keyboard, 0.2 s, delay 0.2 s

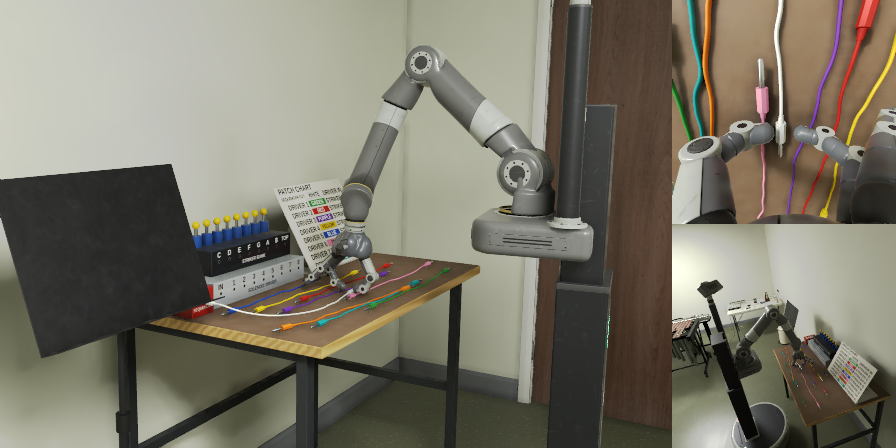R 44 532 2136, -7 100 3, -88 -7 47, 24, tips 0 -24 158, 30 122 159, 0 23 160, -30 123 159. Base. Camera 545, 0 16 99, 100 -1 0

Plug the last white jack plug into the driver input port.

> d3 f3 s1
